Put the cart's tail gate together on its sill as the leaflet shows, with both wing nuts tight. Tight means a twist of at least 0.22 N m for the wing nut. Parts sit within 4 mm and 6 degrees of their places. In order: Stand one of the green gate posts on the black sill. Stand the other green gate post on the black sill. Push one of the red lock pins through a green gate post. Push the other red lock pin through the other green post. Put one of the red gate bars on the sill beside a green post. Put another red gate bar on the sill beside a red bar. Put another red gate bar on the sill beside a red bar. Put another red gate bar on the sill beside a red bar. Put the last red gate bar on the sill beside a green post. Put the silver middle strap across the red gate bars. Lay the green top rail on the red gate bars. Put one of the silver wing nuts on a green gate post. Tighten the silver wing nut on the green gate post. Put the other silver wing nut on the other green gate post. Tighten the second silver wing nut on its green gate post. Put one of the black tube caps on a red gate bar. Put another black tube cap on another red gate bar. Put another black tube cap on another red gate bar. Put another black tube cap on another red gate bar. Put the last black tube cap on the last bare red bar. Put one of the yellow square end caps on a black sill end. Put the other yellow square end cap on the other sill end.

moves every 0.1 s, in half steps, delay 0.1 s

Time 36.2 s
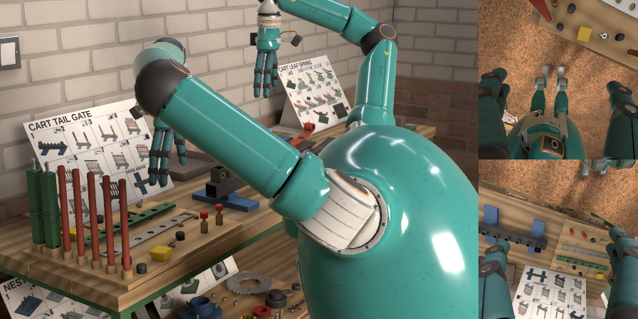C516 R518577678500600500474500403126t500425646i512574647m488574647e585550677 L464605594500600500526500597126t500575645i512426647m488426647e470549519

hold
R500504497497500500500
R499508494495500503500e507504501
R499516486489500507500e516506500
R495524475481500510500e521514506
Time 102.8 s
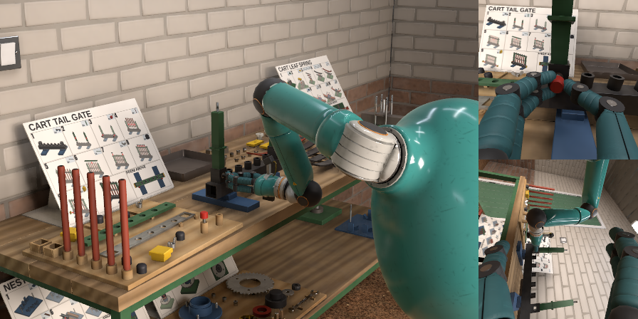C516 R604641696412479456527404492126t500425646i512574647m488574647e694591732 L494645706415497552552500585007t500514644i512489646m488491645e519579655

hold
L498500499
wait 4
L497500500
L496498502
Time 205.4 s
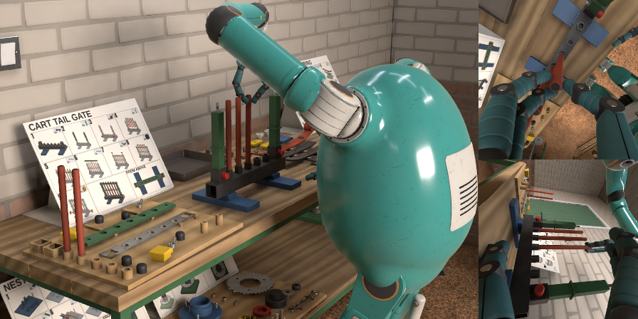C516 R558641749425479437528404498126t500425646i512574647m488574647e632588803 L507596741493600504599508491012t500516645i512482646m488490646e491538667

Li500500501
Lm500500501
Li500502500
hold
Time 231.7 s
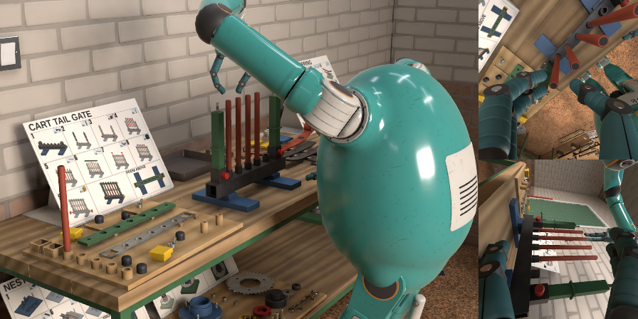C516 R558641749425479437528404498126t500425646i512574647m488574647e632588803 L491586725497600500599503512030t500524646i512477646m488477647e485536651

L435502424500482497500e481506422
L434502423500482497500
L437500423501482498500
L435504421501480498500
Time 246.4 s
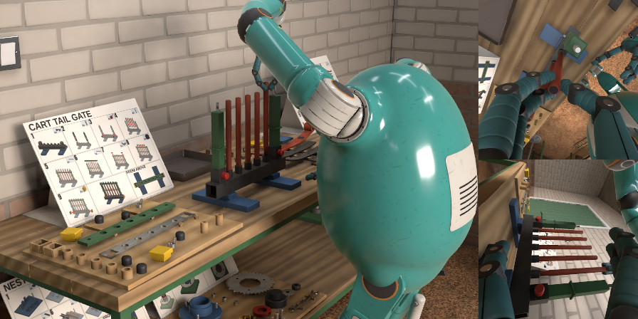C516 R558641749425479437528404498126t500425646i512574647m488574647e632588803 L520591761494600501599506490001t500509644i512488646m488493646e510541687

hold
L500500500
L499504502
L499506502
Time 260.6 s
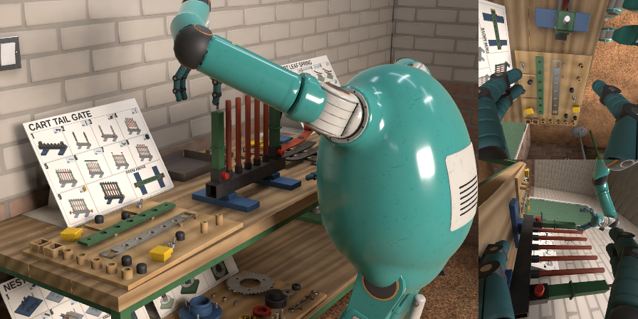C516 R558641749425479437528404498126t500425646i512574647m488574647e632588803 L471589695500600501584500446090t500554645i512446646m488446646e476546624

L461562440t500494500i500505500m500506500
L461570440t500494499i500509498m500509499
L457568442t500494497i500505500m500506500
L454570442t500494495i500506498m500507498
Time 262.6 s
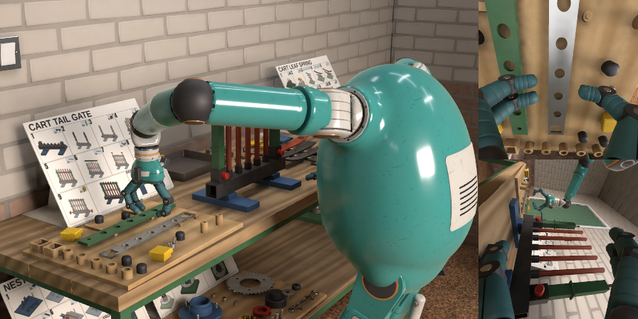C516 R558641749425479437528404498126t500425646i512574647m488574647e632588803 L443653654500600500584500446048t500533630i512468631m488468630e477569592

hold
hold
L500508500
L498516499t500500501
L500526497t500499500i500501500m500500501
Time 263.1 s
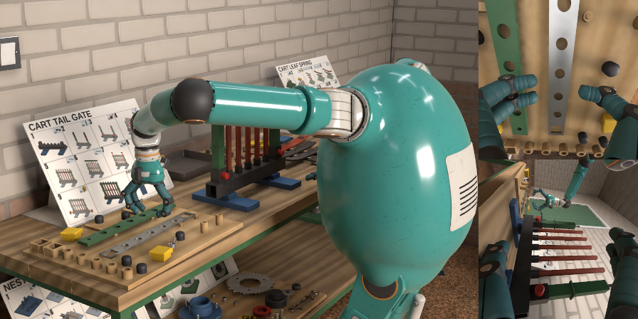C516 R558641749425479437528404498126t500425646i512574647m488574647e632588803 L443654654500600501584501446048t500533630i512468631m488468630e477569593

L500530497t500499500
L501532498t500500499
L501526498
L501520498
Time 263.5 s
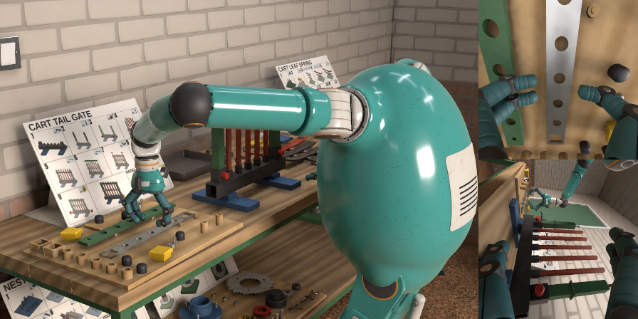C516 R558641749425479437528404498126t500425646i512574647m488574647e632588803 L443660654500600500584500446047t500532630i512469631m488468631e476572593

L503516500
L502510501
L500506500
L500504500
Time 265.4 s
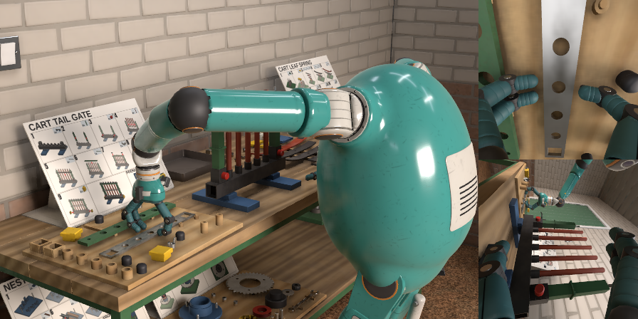C516 R558641749425479437528404498126t500425646i512574647m488574647e632588803 L443665654500600500584501446047t500533629i512469631m488468631e475574594

hold
hold
Lt500496500i500505500m500505500
hold
Li500505500m500505500
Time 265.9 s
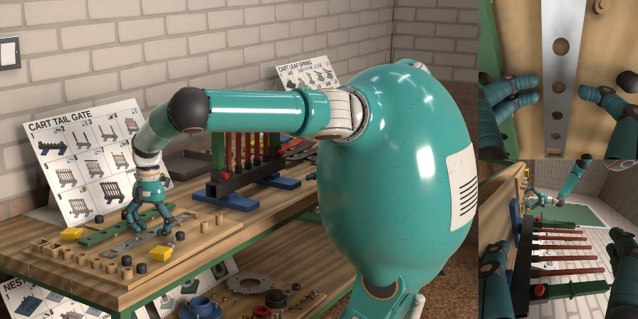C516 R558641749425479437528404498126t500425646i512574647m488574647e632588803 L443665654500600500584501446044t500531629i512471631m488470631e475574594

Lt500494500i500505500m500505500
Li500505500m500505500
Li500505500m500505500
Lt500498500i500505500m500505500
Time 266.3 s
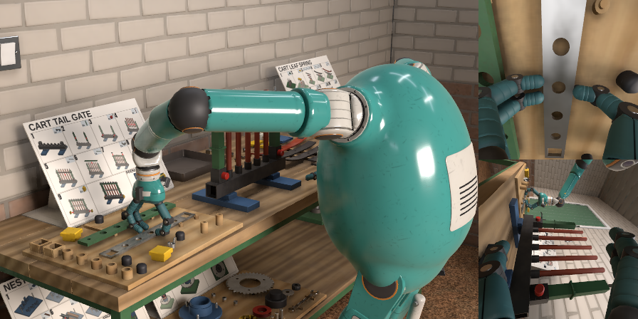C516 R558641749425479437528404498126t500425646i512574647m488574647e632588803 L443665654500600500584500446032t500526629i512476631m488476631e475574594

Lt500502500i500501500m500501500
Lt500500499i500502499m500501499
Lt500498498i500502498m500502498
L501504498t500498499
Lt500496499i500504499m500504499
Li500505499
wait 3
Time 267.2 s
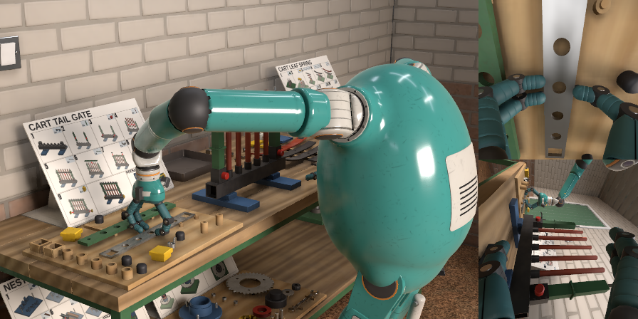C516 R558641749425479437528404498126t500425646i512574647m488574647e632588803 L443665654500600501584501446031t500526629i512477631m488477631e475574594

Lt500494498i500506498m500506498
Lt500493498i500507498m500507498
Lt500492497
hold
Li500508497m500508497
Lt500491496i500509497
hold
L500500500t500490495i500510496m500509496
hold
L500498500
L502494501
L502490501
L500486503
L500484500
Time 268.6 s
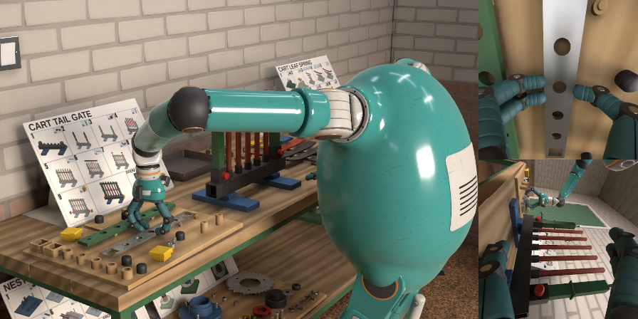C516 R558641749425479437528404498126t500425646i512574647m488574647e632588803 L443664654500600500584500446031t500526630i512478631m488478631e475574594

L500484500
L497480500
L497480500
L498480499
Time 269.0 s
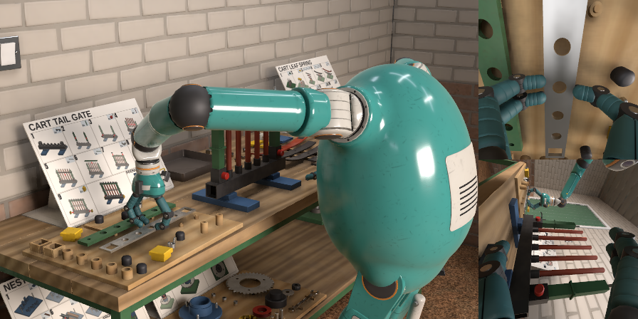C516 R558641749425479437528404498126t500425646i512574647m488574647e632588803 L443661654500600501584501446031t500526630i512478631m488478631e476572594

L500482500
L500484500
L500488500
L500492500
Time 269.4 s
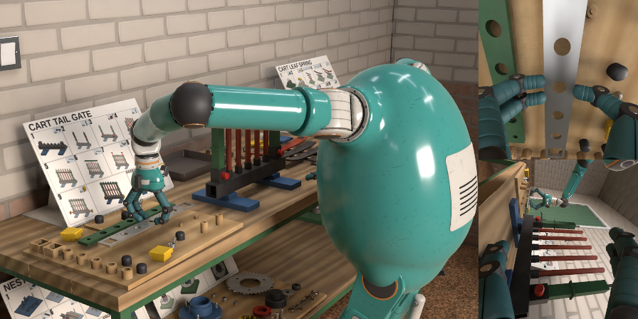C516 R558641749425479437528404498126t500425646i512574647m488574647e632588803 L443658654500600500584501446031t500526630i512478631m488478631e476571593

L500494500
hold
hold
hold
L501490498
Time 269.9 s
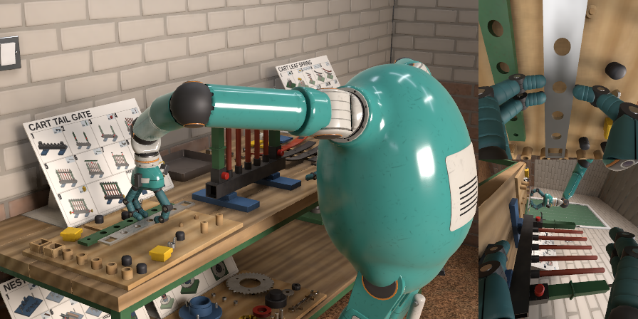C516 R558641749425479437528404498126t500425646i512574647m488574647e632588803 L443657654500600500584501446031t500526630i512478631m488478631e476571593

L501482498
L502466501
L503454503
L503442503
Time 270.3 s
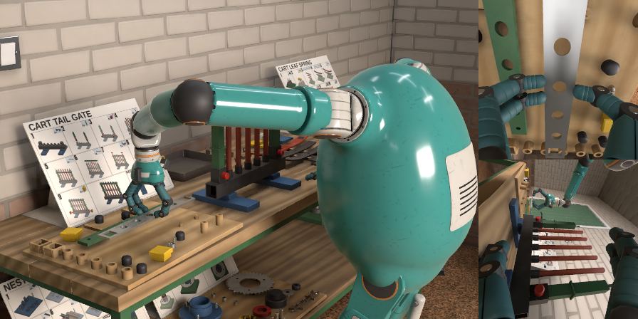C516 R558641749425479437528404498126t500425646i512574647m488574647e632588803 L443652654500600501584501446031t500526630i512478631m488478631e477570592

L502436501
L502430501
L503430503
L502430501500500497500
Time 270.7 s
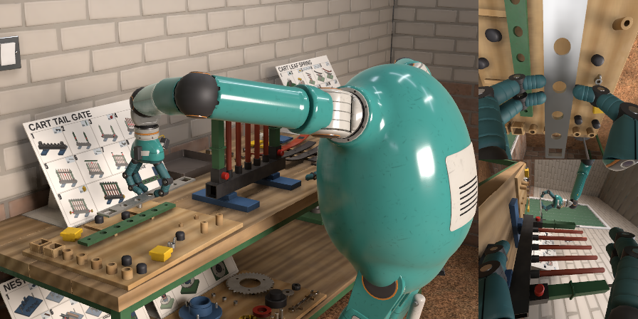C516 R558641749425479437528404498126t500425646i512574647m488574647e632588803 L444638654499600501584501446031t500526630i512478631m488478631e479565590

L500430500t500489494m500509497
L503432503e507478501
L505432504
L503430503
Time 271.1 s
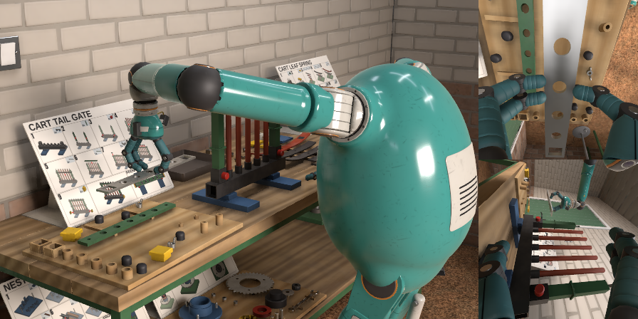C516 R557641749425479437528404498126t500425646i512574647m488574647e632588803 L444623654500600501584500446031t500526630i512478631m488478631e481562589

L502434501
L500432503
L499436504499502502500
L501438506
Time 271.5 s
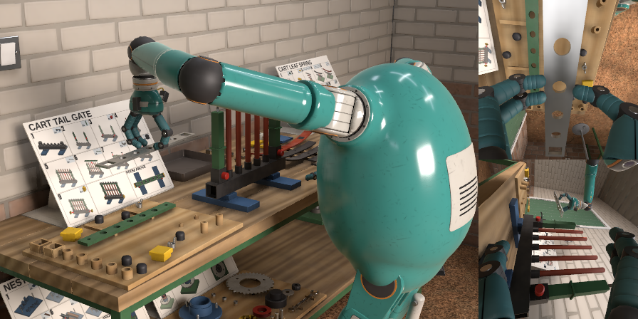C516 R558641749425479437528404498126t500425646i512574647m488574647e632587803 L444609655501600500584500446031t500526630i512478631m488478631e481558590

L504440508500502500500
L510442513500504500500
L513444516500504500500
L513446519500502500500
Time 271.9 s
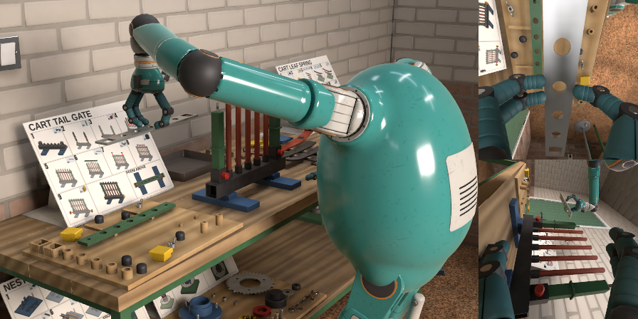C516 R558641749425479437528404498126t500425646i512574647m488574647e632587803 L446596657500600500583500444031t500526630i512478631m488478631e481555593

L515450520500502500500e499478520
L518460525500504500500
L522468533
L530480545
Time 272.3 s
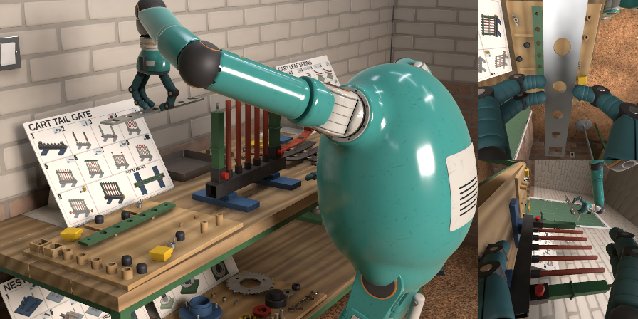C516 R558641749425479437528404498126t500425646i512574647m488574647e632588803 L449587662500600500582500442031t500526630i512478631m488478631e480551597

L538490552
L540494556
L537494553
L522494533
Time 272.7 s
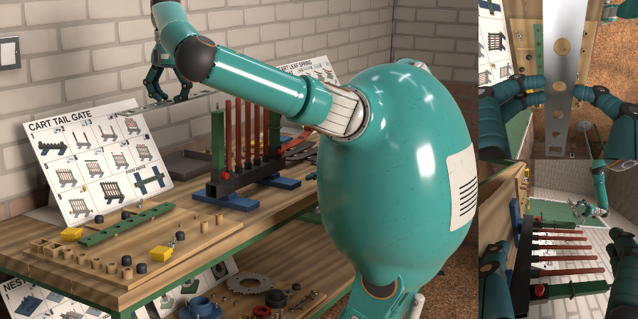C516 R558641749425479437528404498126t500425646i512574647m488574647e632587803 L457585673500600500582500442031t500526630i512478631m488478631e478549604

L508496512
hold
hold
L517496524e500490516
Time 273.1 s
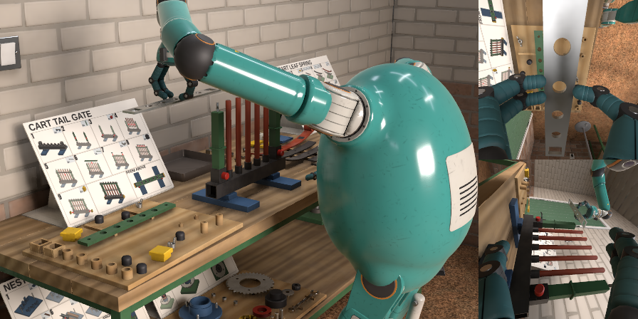C516 R558641749425479437528404498126t500425646i512574647m488574647e632587803 L459585676500600500582500442031t500526630i512478631m488478631e478549607

L533496548
L543496561
L546496561
L546498558
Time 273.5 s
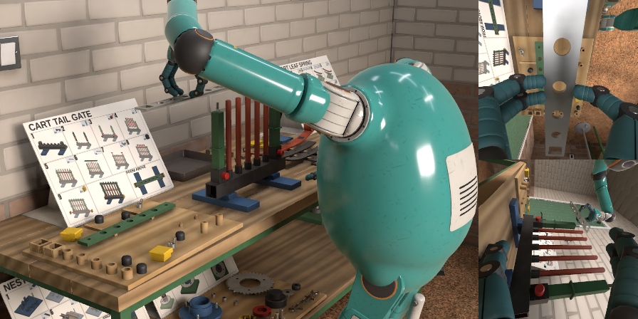C516 R558641749425479437528404498126t500425646i512574647m488574647e632588803 L466584686500600500582500442031t500526630i512478631m488478631e477547614

L544500557e499486548
L542498560
L542496563
L543492561
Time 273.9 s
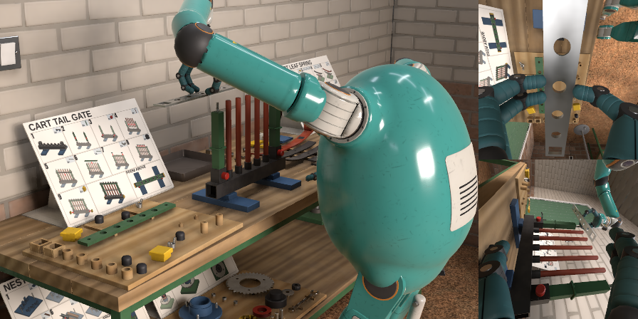C516 R558641749425479438528404499126t500425646i512574647m488574647e632588803 L475585699500600500582500442031t500526630i512478631m488478631e476545625

L542500560
L542502560
L540500561e516488559
L542500560
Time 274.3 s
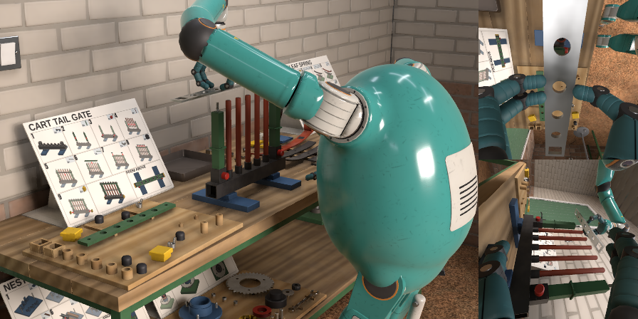C516 R558641749425479437528404498126t500425646i512574647m488574647e632588803 L484585713500600500582500442031t500526630i512478631m488478631e478543638

L544498557i500509497m500509496
L543502555
L540500556
L539500557
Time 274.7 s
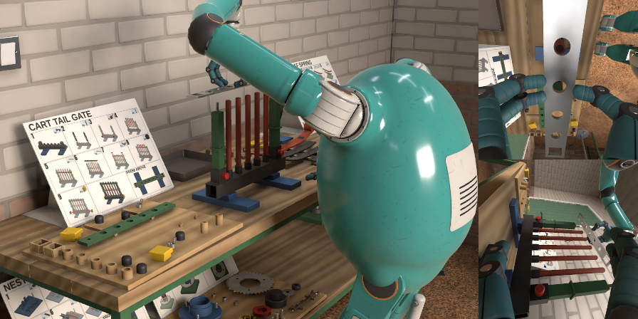C516 R558641749425479437528404499126t500425646i512574647m488574647e632588803 L494585725500600500582500442031t500526630i512478632m488478631e482542651

L536498557
L535498555
L533498548e532494546
L527500537
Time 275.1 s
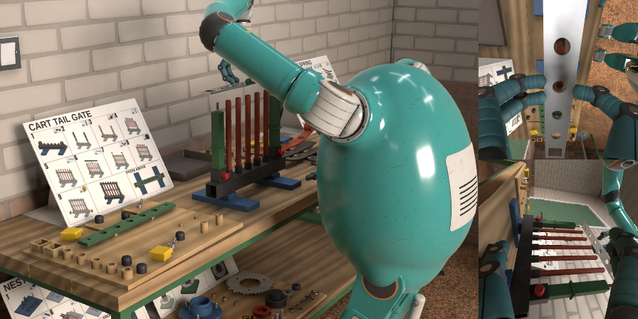C516 R558641749425479437528404498126t500425646i512574647m488574647e632588803 L501586738500600500582500442031t500526630i512478632m488478631e488542664

L519502524
L510508510
L502508504
L500506500
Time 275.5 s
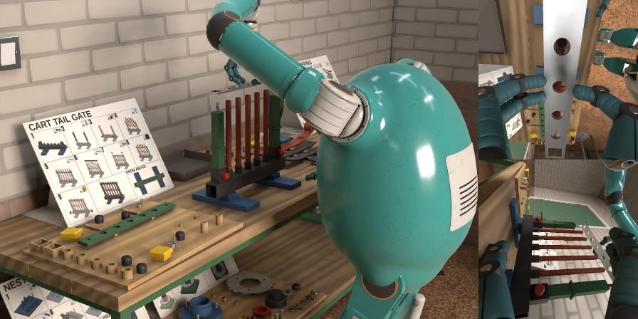C516 R558641749425479437528404499126t500425646i512574647m488574647e632588803 L505587742500600500582500442031t500526630i512478632m488478631e491542670

L501506498
L501504498
L500502500
hold
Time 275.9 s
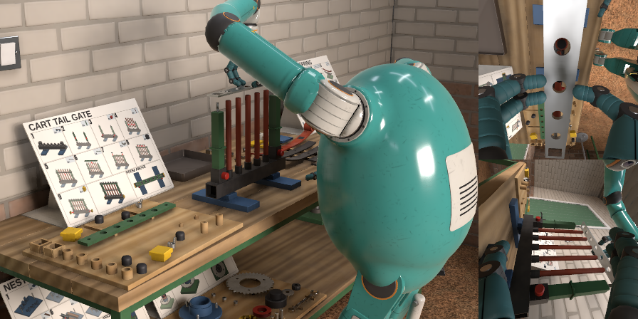C516 R558641749425479437528404498126t500425646i512574647m488574647e632588803 L505589742500600500582500442031t500526630i512478632m488478631e491543670

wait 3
L500500500
L500504500
L500506500
L500506500
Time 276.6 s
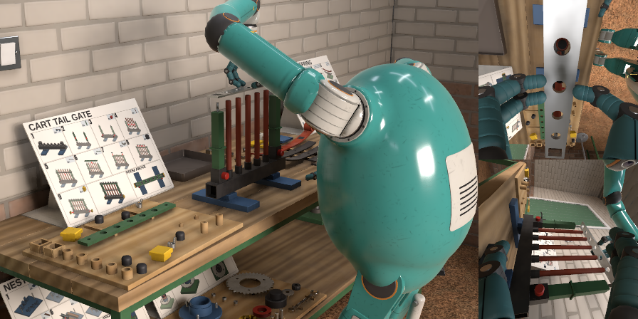C516 R558641749425479437528404498126t500425646i512574647m488574647e632588803 L505589742500600500582500442031t500526630i512478632m488478631e491543670

L501506498
L501506498
L501504498
L501502498
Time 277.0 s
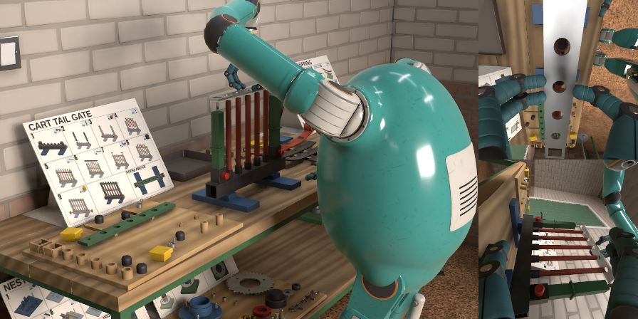C516 R558641749425479437528404498126t500425646i512574647m488574647e632588803 L505591742500600500582500442031t500526630i512478632m488478631e490544669

L501500498
hold
L500498500
hold
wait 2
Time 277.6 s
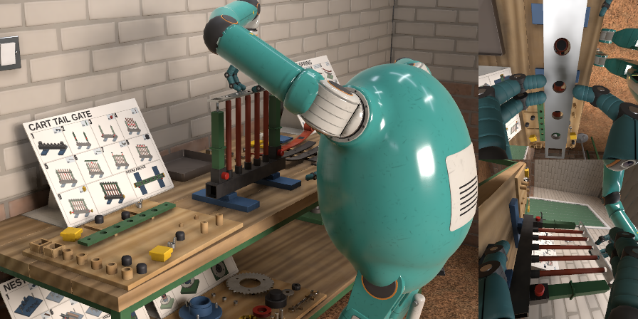C516 R558641749425479437528404498126t500425646i512574647m488574647e632588803 L505592742500600500582500442031t500526630i512478632m488478631e490544669

L500500500
L500502500
L500502500
L500502500
L501502498
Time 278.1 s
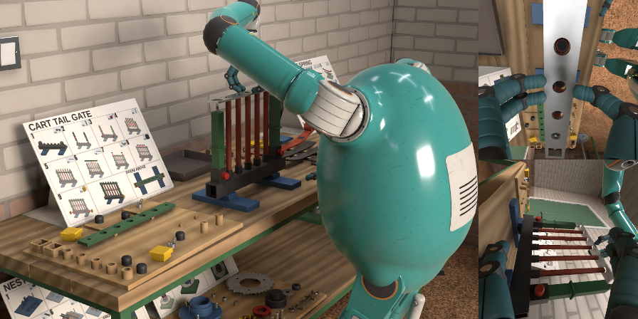C516 R558641749425479437528404498126t500425646i512574647m488574647e632588803 L505593742500600500582500442031t500526630i512478632m488478631e489544669

L501502498
L500500500
L500500500
L500502500
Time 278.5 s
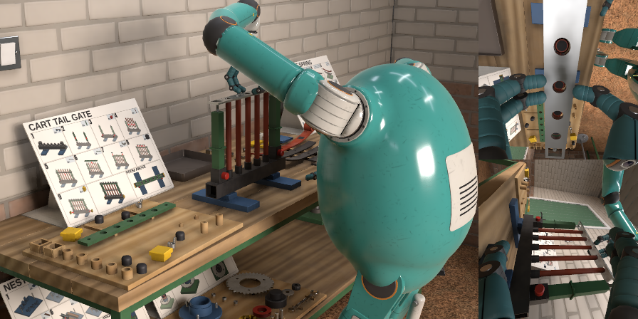C516 R558641749425479437528404498126t500425646i512574647m488574647e632588803 L505594742500600500582500442031t500526630i512478632m488478631e489545669

L500502500
hold
L502500501
L502502501
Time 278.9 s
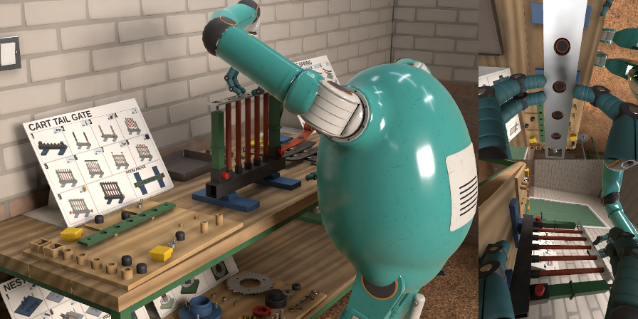C516 R558641749425479437528404498126t500425646i512574647m488574647e632588803 L505594742500600500582500442031t500526630i512478632m488478631e489545669

hold
L503500500
L501500498
L500500500
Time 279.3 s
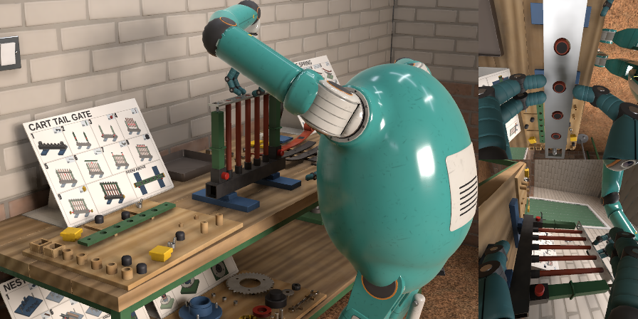C516 R558641749425479437528404498126t500425646i512574647m488574647e632588803 L505595742500600500582500442031t500526630i512478632m488478631e489545670

L500500500
L500502500
L500502500
L500502500
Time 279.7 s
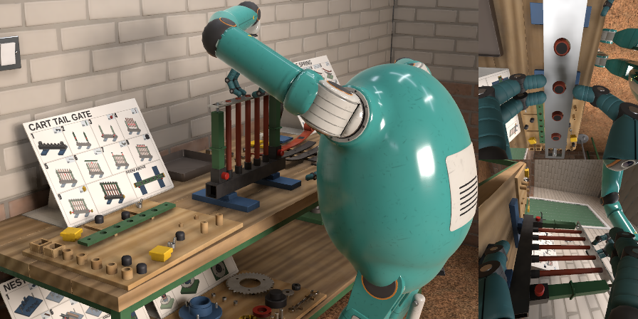C516 R558641749425479437528404498126t500425646i512574647m488574647e632588803 L505596742500600500582500442031t500526630i512478632m488478631e489546670

L501502498
L501502498
L500502500
L499504502
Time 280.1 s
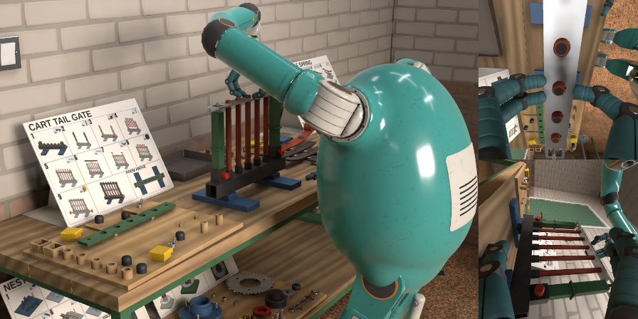C516 R558641749425479437528404498126t500425646i512574647m488574647e632588803 L505597742500600500582500442031t500526630i512478632m488478631e488546669

L499504502
L500502500
L501502498
hold
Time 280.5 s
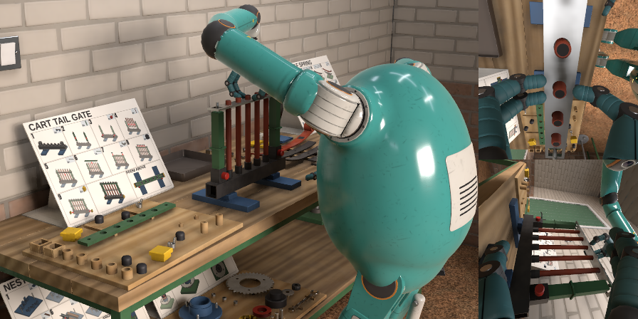C516 R558641749425479437528404498126t500425646i512574647m488574647e632588803 L505598742500600500582500442031t500526630i512478632m488478631e488547670

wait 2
L500498500
L500500500
hold
L500502500
hold
